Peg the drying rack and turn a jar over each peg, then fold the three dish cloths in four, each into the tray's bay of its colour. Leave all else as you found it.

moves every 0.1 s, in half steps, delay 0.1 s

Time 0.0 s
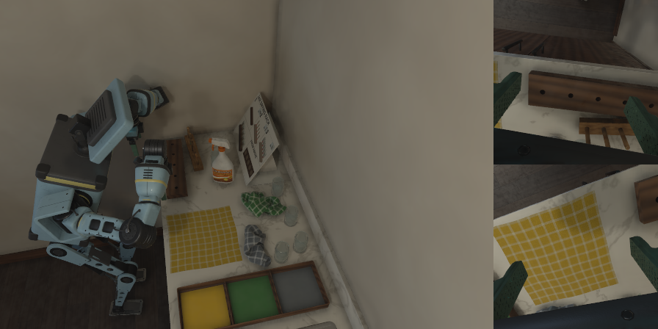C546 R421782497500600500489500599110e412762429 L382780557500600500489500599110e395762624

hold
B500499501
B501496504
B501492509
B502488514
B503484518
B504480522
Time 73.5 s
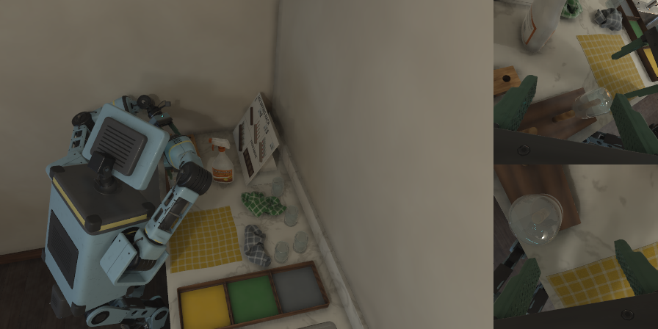C546 R432808534505600509600495506080e459732464 L419791583563553443461459418080e312780596

R565496439514524493500e562514420
R566496437514524493500e557518418
R569496436512524492500e556526415
R570494434512524492500e548526412
R569496436514524493500e543532410
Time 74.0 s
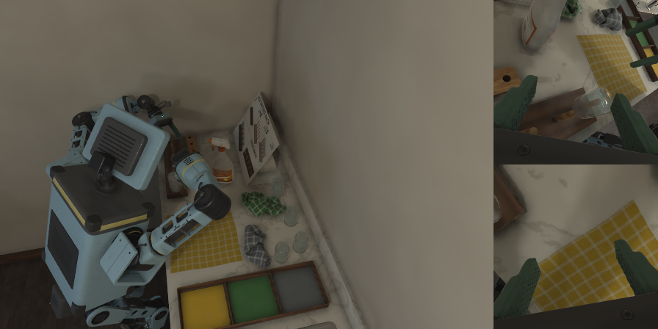C546 R451806517515597520598489482080e476736441 L419791583563553443461459418080e312780596

R569496436514524493500e532530409
R566498437512524492500e529536412
R566496437512524492500e524542413
R568498438513524495500e515540409
R569498436514524493500e505534407
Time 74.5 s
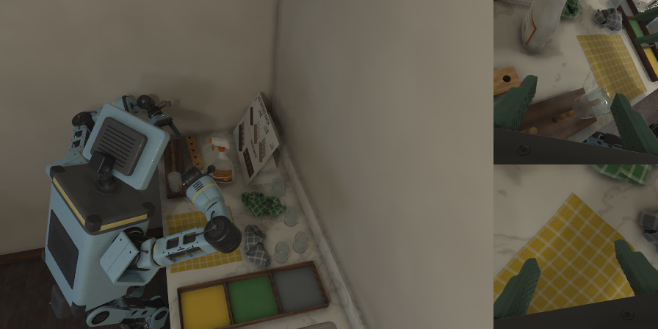C546 R469805499526592528590487459080e485746416 L419791583563553443461459418080e312780596

R567496435512524492500e505550411
R566496437512524492500
R569500436512524492500
R569496436514524493500
R567496435514524493500
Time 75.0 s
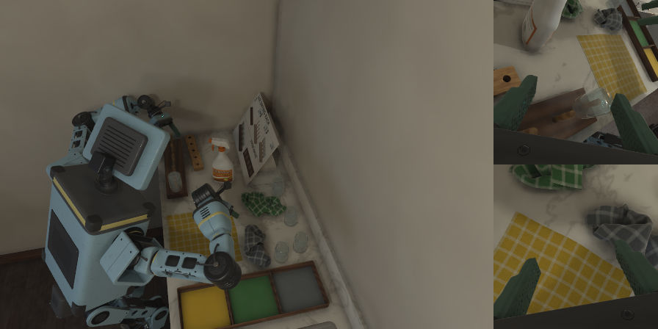C546 R488805482539586532578488438080e485758392 L419791583563553443461459418080e312780596

R569494436514524493500
R570494434514524493500
R570496432514524493500
R570496432512524492500
R570496432512524492500
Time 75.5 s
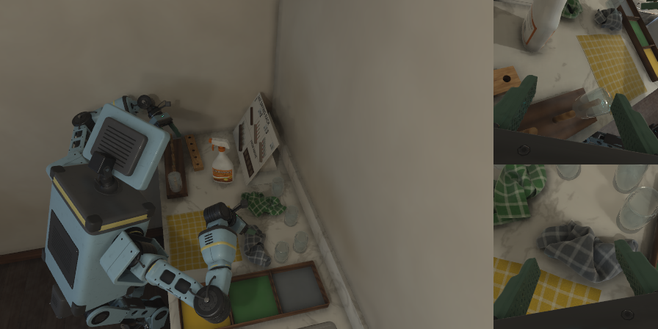C546 R507803464552579533561493421080e478772371 L419791583563553443461459418080e312780596

R569500436514524493500
R570506443514524493500
R566520457509518493500
R563538475507514494500
R553552494
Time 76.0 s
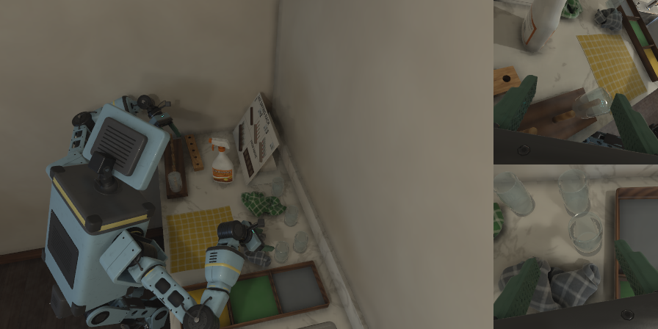C546 R526806449563572530544499410080e470781360 L419791583563553443461459418080e312780596

R543558507
R536560513
R531556513
R519534510
hold
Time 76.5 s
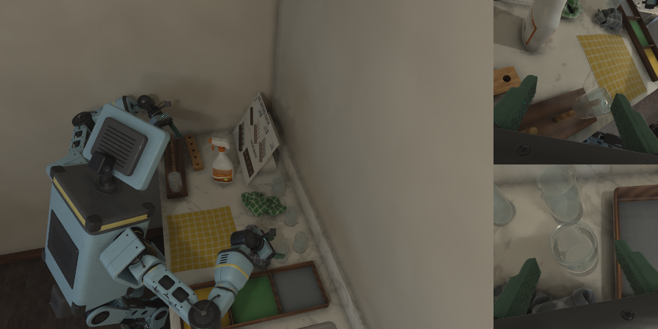C546 R537822451564571529542500409080e473782364 L419791583563553443461459418080e312780596

hold
hold
R509516504502502501503
R518532508502502501497
R522538509500500500500
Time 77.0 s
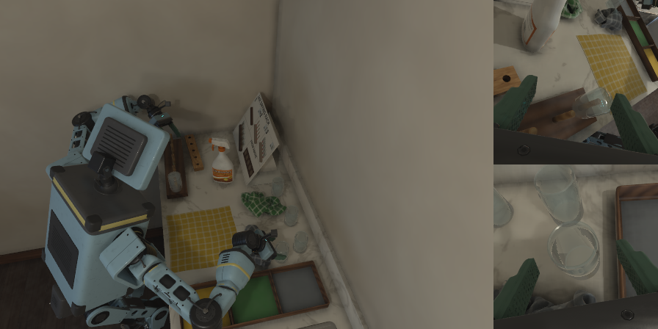C546 R539825452564571529541500409079e474782365 L419791583563553443461459418080e312780596

R522536509500500500496
R522534509
R522532509e518490519
R519524510
R514516508
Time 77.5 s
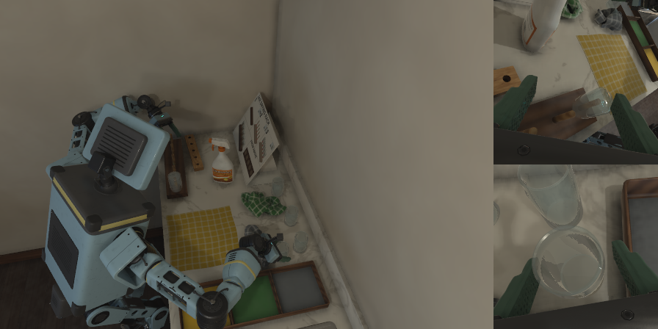C546 R544833454564571529541500409075e477781369 L419791583563553443461459418080e312780596

R506512502
hold
hold
R500500500500498500494
hold
R500500500500500500494
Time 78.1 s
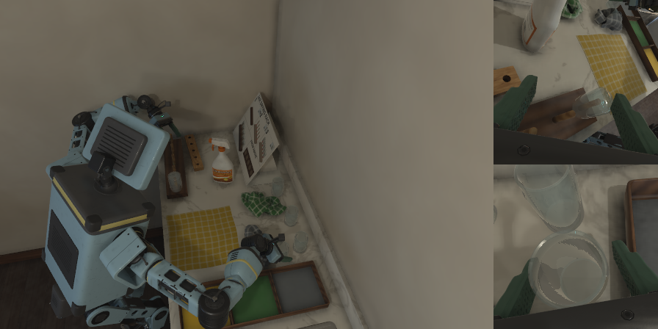C546 R546835455564571530542500409069e478780371 L419791583563553443461459418080e312780596

R500500500
R500500500500500500494
hold
R500500500500500500494
hold
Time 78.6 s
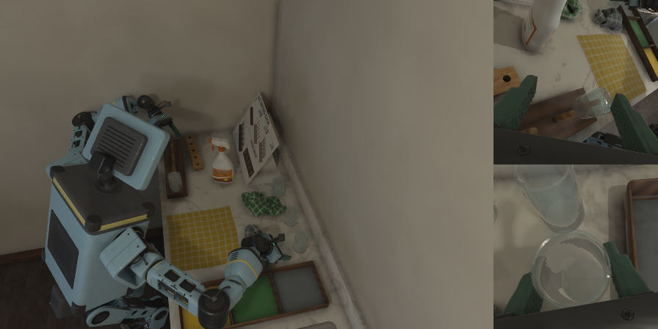C546 R546835455564571530542500409058e478780371 L419791583563553443461459418080e312780596

R500500500500500500494
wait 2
R498482499 L508500486496500500500
R494462498 L515500470492502499500
R493450497 L518500462492502499500
R487448495501502503500 L516500463492502499500
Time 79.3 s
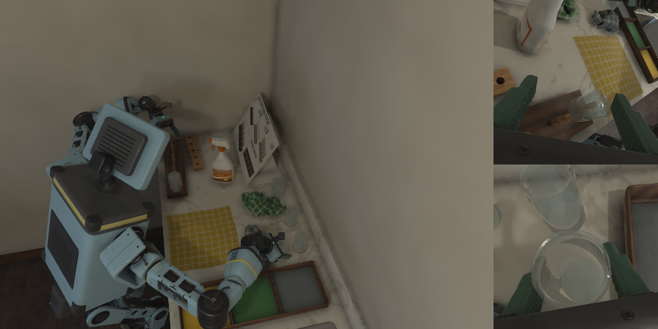C546 R545831455564571530542500409057e478780370 L421791580563551441460456419080e313781596

R475440492504502506500 L518500464492502499500
R464434487508502512500 L519500465492500499500
R457432488511504515500 L519500465490500498500
R450432494512506518500 L518500464490502498500
R442442508514506523500 L517500466492502499500
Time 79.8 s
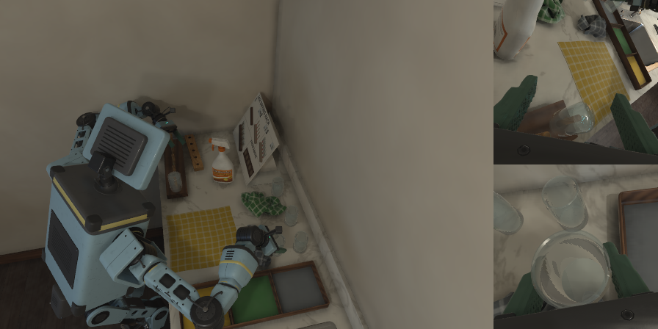C546 R538815452559574532539508408057e473780365 L426791570563546437459450424080e316782597

R436454523517506527500 L519500467492502499500
R437466536518506529500 L519500465492502499500
R439478546518506529500 L519500465492502499500
R442488554518508529500 L519500467492500499500e513500501
R443494558520508530500 L518498464490500498500e517500501
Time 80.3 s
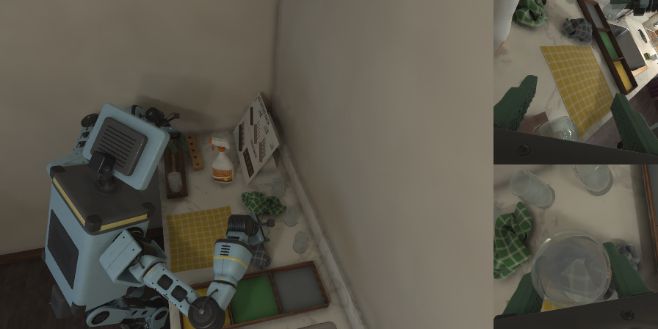C546 R521803459542581541529531409057e474777366 L431791561562540432457445428080e321784597

R442492560520506530500e512478523 L518498464492502499500
R443490558518506529500 L519500465492502499500
R443488558519508528500 L519498465492502499500
R440492559519508528500 L518500464492500499500
R441492557518506529500 L516500463490500498500
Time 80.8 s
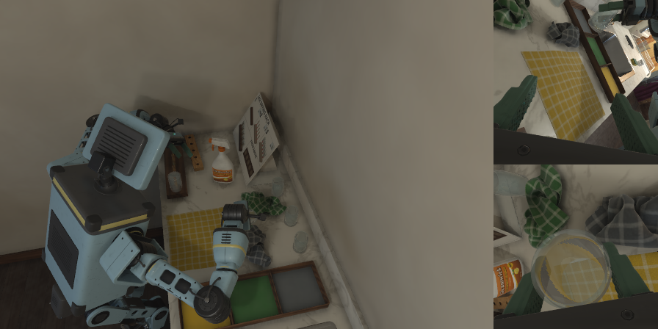C546 R505801475523582553511552415057e478772372 L436791551561533428455440434080e327785597

R441492557518506529500 L516500463490502498500
R443490558521506528500 L518498464492502499500
R443488558521506528500e511484526 L518498464492502499500
R444486561518506529500 L518500464492502499500
R444484561518506529500 L519500467492500499500
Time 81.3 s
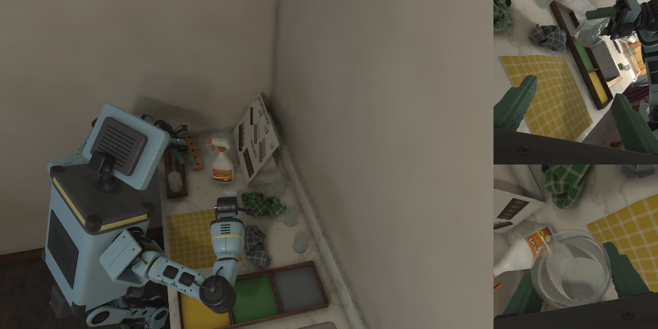C546 R488798493503574567487567427057e483768380 L441790540561526425453435440080e334788597

R444488561519508528500 L519500467492500499500
R444488559519508528500 L518500464492502499500
R443490556521506528500 L518500464492502499500
R443490558521506528500e512488533 L518500464490500498500
R443488556518506529500 L516502463490502498500
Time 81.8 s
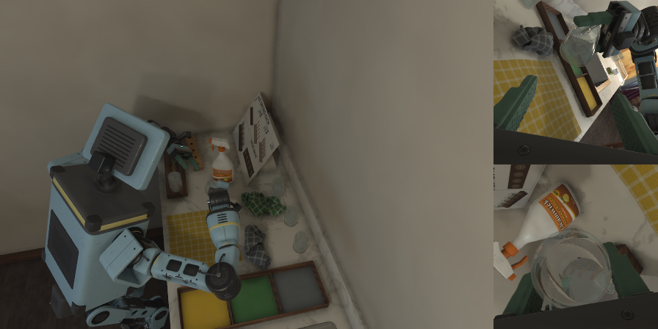C546 R474795507491562578466572439057e486767388 L446790531560520422452431445080e340790596

R449486552517506527500 L516500468492502499500
R469492532511504515500 L510500481
hold
R500498500502500501500
hold
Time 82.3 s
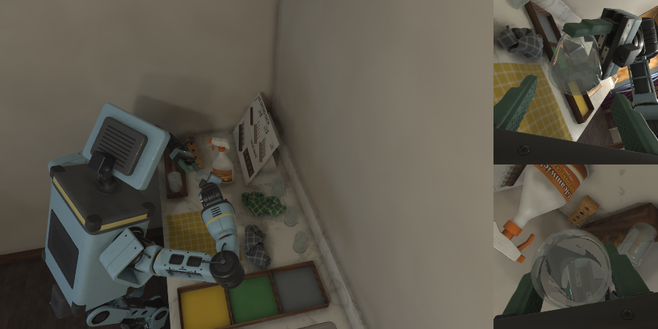C546 R463793518484550585451571449057e488765396 L449791525559515421451429450080e345793595

hold
L517502486
L535502469
R501500498 L542500462e549488488
L539500464e547486487
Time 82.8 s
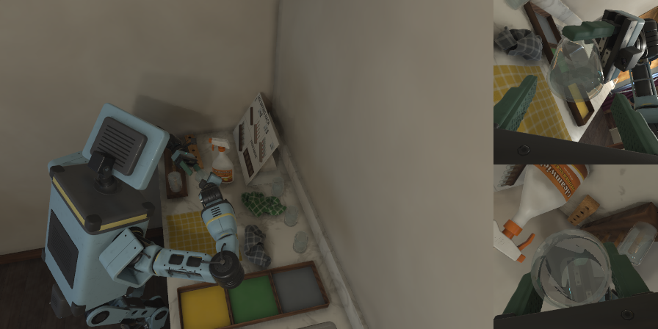C546 R463793518484550585451571449057e488765396 L453791522559515421451429450080e349792594

L534500471
L525500476
L514500488
hold
L500500500
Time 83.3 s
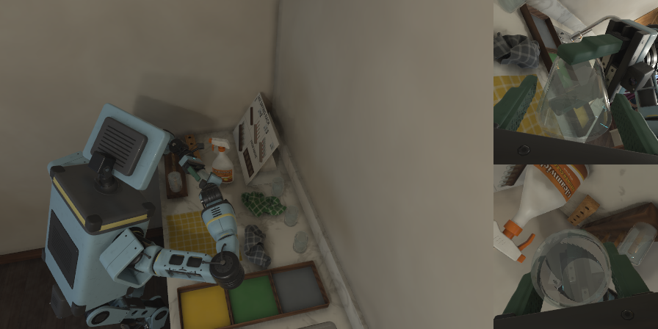C546 R463793518484550585451571449057e488765396 L461791514559515421451429450080e359790591

L500500500
L500500500500500500494
hold
L500500500500500500494
L500500500500500500494
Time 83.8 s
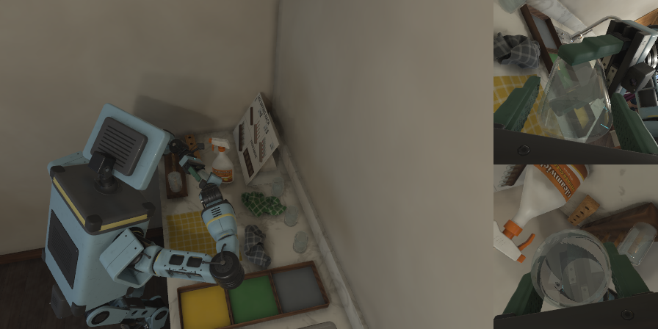C546 R463793518484550585451571449057e488765396 L461791514559515421451429450071e359790591

L500500500500500500494
L500500500500500500494
L500500500500500500494
L500500500500500500494
L498500499500500500494
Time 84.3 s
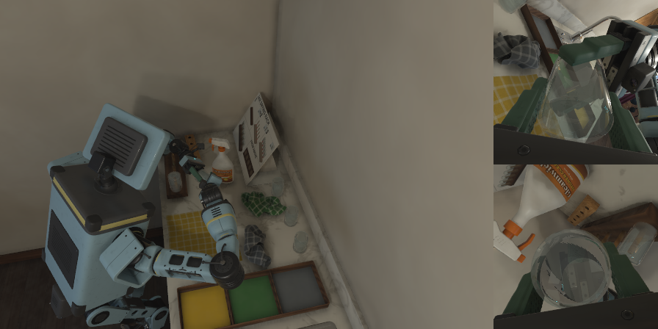C546 R463793518484550585451571449057e488765396 L461791514559515421451429450060e359790591

hold
L500500500500500500494
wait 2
R500500500500502500527
hold
R500500500500500500500
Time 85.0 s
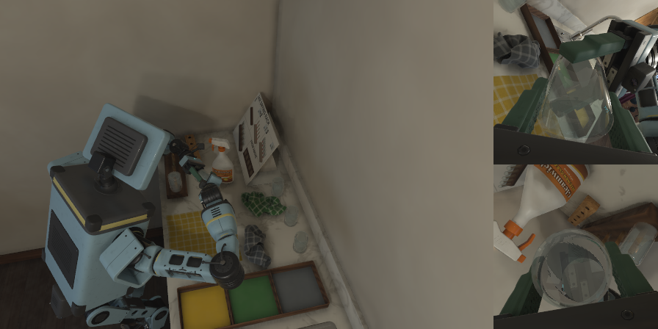C546 R463793518485550585450571450068e488765396 L461791514559515421451429450059e359790591

L500498500
hold
hold
R504486476
R510472452
R516470437497500497500
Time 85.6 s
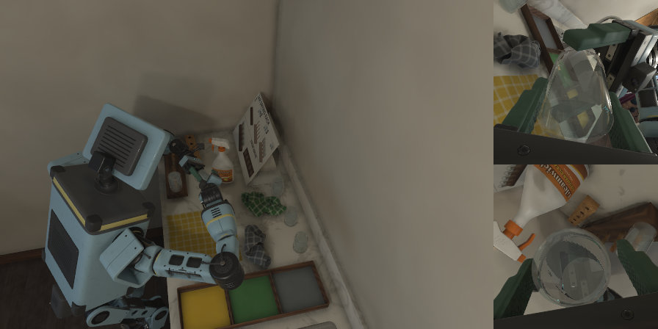C546 R464792516485550585450571449084e488766394 L461791515559515421451429450059e359790591

R525478437495498491500 L497500501503502499500
R539490445489496485500 L480502516511508500500
R555504454482494477500 L465504531521514502500
R560514461479494472500e491496485 L456502536527516503500
R560518467479494472500 L456502536529518504500
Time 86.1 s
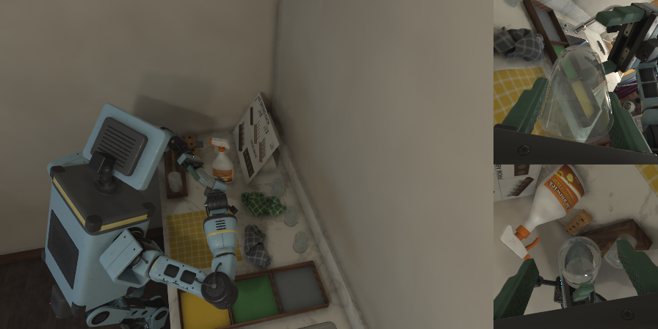C546 R473788500489558581460572443084e483769380 L457792518555522419448433447059e356788592

R560516467481494472500 L459502535527518503500
R562516468481494472503 L460502537527518503500
R562514468479494472500 L457500534527518503500
R559514469479494472495 L456502536529518504500
R558516466479496472500 L457504540529518504500
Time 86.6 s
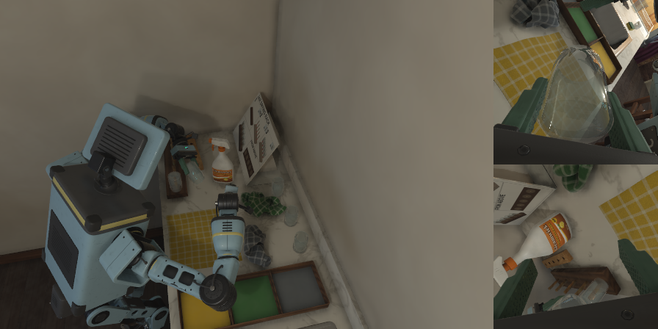C546 R490792491502573568483567428087e482768379 L445792527541544420441447440059e350780594

R559516464479496472500 L459502545527518503500
R561514465481494472500 L461502551526516505500e487470501
R560514467481494472500e497496497 L464504554526516505500e489470500
R562516466480496470500e497494497 L466506559527518503500e489474500
R561514465480494470503 L467508562527518503500
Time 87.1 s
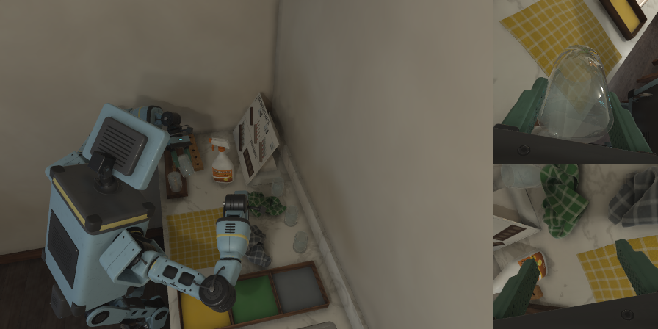C546 R508797481521582553505553416082e481768378 L433793542525567430431462438059e345771595

R562514466481494472500 L469508567529518504500
R562514466481496472500 L472508571529518504500
R561514463479496472496 L476508572527518503500
R560512462479494472500 L477510575527516503500
R559510464481494472500 L476510577529516504500
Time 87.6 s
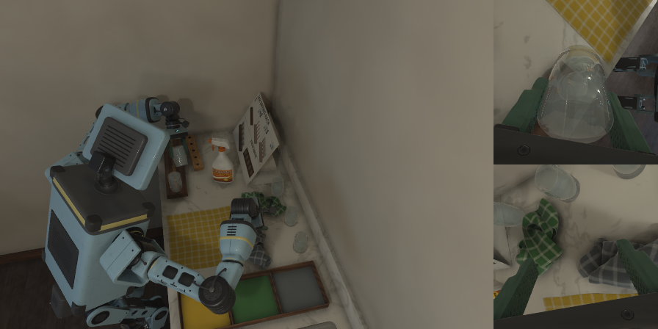C546 R523800472539583541521535409081e481770377 L426795559514582445423474442059e343768595

R561510465481496472500 L473508578529518504500
R562512466481494472500 L473506578527518503500e495482496
R564518468481494472500 L475506579527518503500
R567526476483496473503e501502503 L476504577529518504500
R566538483486496477500 L476506577529518504500
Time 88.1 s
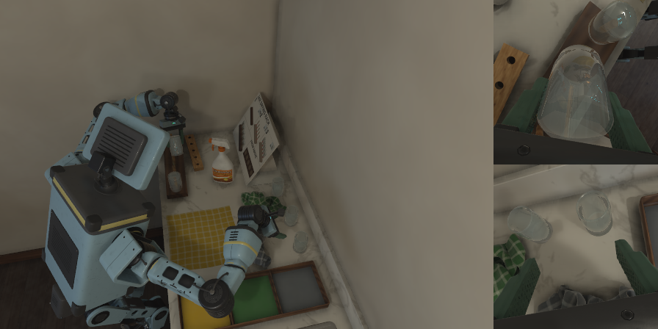C546 R540804463558576529532512406081e481772376 L418797580504594466414486450059e342764594

R559548495491496485496 L478504577529516504500
R548558505494498493500 L476506577527516503500
R538558512 L478504577527518503500
R532556512 L475504579529518504500
R519534506 L476502577529518504500
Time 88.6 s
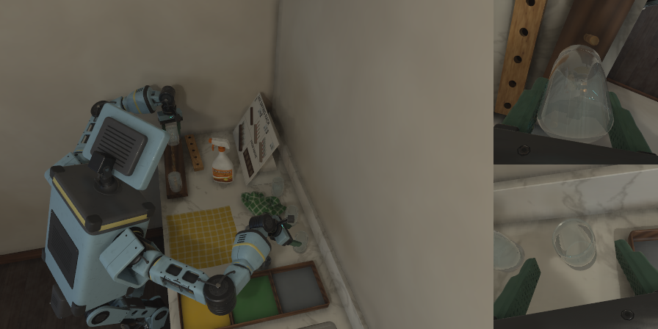C546 R555817462566571525535500406080e484774380 L412799601497600492408494462059e339763594

L476500577527518503500e478492500
L477506575527516503500
L475514568523514501500
L481526549515508500500
L491532527506504501500
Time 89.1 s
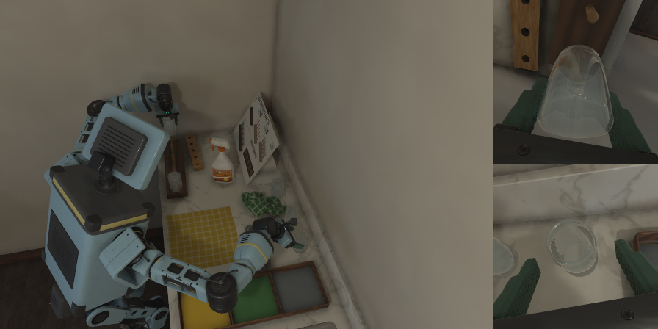C546 R557821463566571525535500406080e484775382 L405801622495598517403499476059e334762595

L495522511
R500502500 L499508502
hold
R500500500
L500502500
